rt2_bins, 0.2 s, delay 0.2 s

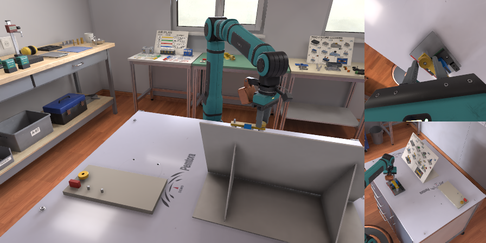R 502 270 89, 0 0 -100, 87 -49 0, 37. Base. Camera 1367 232 520, -84 -28 -47, -31 95 0

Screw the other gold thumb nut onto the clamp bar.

0 142 110 142 128 128 153 158 128 128 128
